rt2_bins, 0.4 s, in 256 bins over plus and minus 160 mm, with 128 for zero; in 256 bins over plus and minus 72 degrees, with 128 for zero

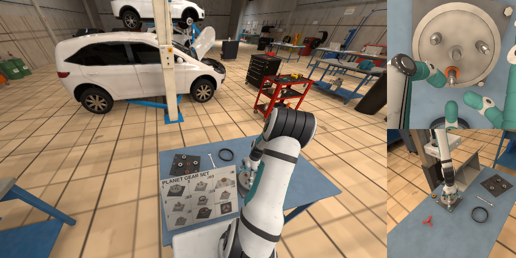R 437 -313 96, 0 0 -100, 69 73 0, 32, tips 0 -24 133, 111 -36 131, 14 19 133, -14 19 133, -109 -35 133. Base. Camera 25 165 883, 76 -18 -63, -23 -97 0

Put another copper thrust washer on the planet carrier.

0 130 130 131 128 128 128 204 128 128 128 128 128 128 128 128 128 128 128 128 128 128 128 128 128 128
